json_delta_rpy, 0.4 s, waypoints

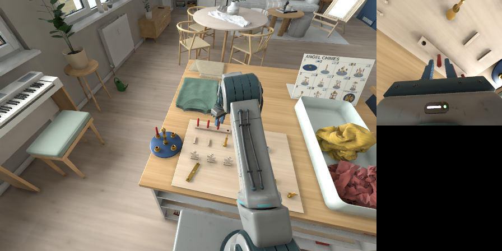R 674 103 80, 0 0 -100, -70 71 0, 27. Base. Head 10 48. Camera 1 164 782, 66 12 -74, 17 -99 0

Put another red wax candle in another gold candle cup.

{"arm": {"position": {"x": 0.7, "y": 0.3, "z": -16.6}, "rotation": {"roll": 0.0, "pitch": -0.1, "yaw": 0.0}}}
